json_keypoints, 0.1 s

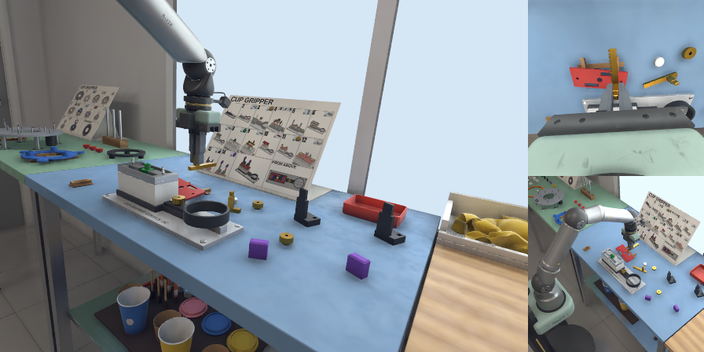R 593 -25 97, 0 0 -100, 4 -100 0, 9. Base. Camera 116 -573 246, 79 56 -25, 59 -80 8
{"arm": {"points": [593.0, -25.5, 216.8, 592.5, -10.5, 96.8, 593.5, -39.7, 96.7]}, "base": [0.0, 0.0, 0.000]}

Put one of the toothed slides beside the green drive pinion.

{"arm": {"points": [571.2, -26.2, 228.8, 567.7, -16.4, 108.9, 574.6, -35.2, 108.8]}}
